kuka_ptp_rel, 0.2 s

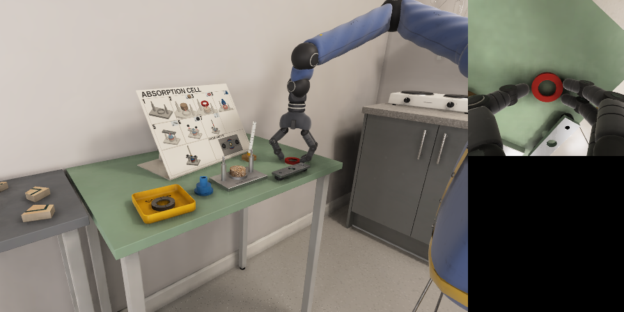R joints 120 42 -125 123 -67 11 -33, 641 -233 16, 0 0 -100, -94 -34 0, 58, tips 0 -42 167, 15 39 168, -15 39 168. Torso joints 545. Base. Camera 169 646 359, 62 -71 -33, -75 -66 1

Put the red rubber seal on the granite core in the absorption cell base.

PTP_REL {A1 -0.21, A2 -0.01, A3 0.16, A4 0.07, A5 -0.07, A6 -0.16, A7 0.12}
GRIP(46.7)
SET_thumb({thumb_x 0.0, thumb_y 7.7, thumb_z 1.3})
SET_index({index_x 0.0, index_y -3.3, index_z 4.7})
SET_middle({middle_x 0.0, middle_y -3.4, middle_z 4.7})
